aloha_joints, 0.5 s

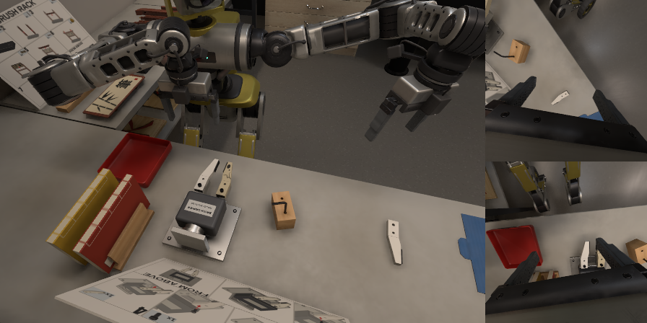R joints 99 6 -71 110 106 -105 108, 277 32 176, 0 0 -100, 0 100 0, 110. L joints 28 107 -9 92 117 -105 35, 310 492 223, 5 -18 -98, -53 83 -18, 110. Torso joints 255. Base. Camera 774 268 638, -62 -14 -77, -18 98 -4
[0.483, 1.866, -0.160, 1.610, 2.046, -1.840, 0.608, 1.00, 1.732, 0.113, -1.236, 1.927, 1.853, -1.838, 1.878, 1.00, 0.255, 0.000, 0.000, 0.000]

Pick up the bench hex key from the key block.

[0.811, 1.654, -0.468, 1.630, 2.000, -1.857, 1.079, 1.00, 1.734, 0.113, -1.235, 1.925, 1.854, -1.839, 1.878, 1.00, 0.254, 0.000, 0.000, 0.000]
